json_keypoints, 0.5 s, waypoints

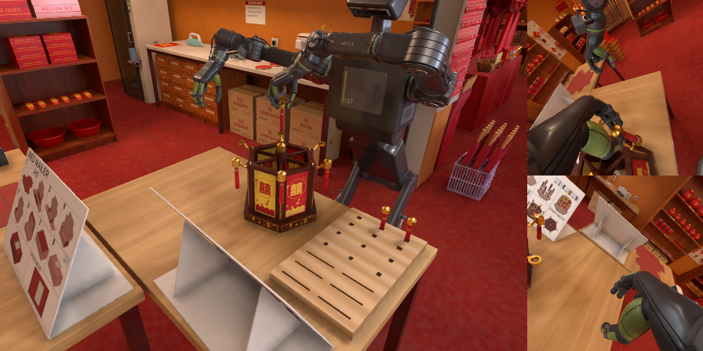R 462 -397 265, 1 1 -100, 100 -1 1, 53, tips 15 13 124, 24 80 125, 6 81 125, -10 41 66, -22 39 60. L 355 -148 284, -1 -3 -100, -50 87 -2, 14, tips 15 -33 124, 24 -62 125, 6 -62 125, -10 -42 56, -22 -41 51. Base. Camera 1169 531 626, -63 -59 -50, -68 73 0
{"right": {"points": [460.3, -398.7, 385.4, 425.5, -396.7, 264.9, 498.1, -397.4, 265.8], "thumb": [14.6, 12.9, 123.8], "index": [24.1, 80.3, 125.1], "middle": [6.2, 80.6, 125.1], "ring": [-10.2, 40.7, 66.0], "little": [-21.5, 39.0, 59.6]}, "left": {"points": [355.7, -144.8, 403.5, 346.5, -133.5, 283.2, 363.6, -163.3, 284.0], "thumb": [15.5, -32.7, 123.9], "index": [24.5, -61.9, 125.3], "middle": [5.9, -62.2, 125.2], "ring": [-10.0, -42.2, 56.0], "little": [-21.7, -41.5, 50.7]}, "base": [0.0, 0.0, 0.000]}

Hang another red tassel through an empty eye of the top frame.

{"right": {"points": [460.4, -398.6, 385.4, 425.5, -396.7, 264.9, 498.3, -397.4, 265.8], "thumb": [14.7, 13.0, 123.9], "index": [23.9, 80.7, 125.2], "middle": [6.2, 80.7, 125.0], "ring": [-10.3, 40.7, 65.8], "little": [-20.8, 39.1, 59.1]}, "left": {"points": [354.6, -145.9, 394.3, 350.1, -140.4, 274.1, 360.4, -158.0, 274.6], "thumb": [15.5, -50.7, 117.9], "index": [21.5, -50.9, 121.3], "middle": [5.4, -52.7, 121.0], "ring": [-10.0, -43.2, 56.0], "little": [-21.3, -41.5, 50.6]}, "base": [0.1, -0.1, 0.000]}
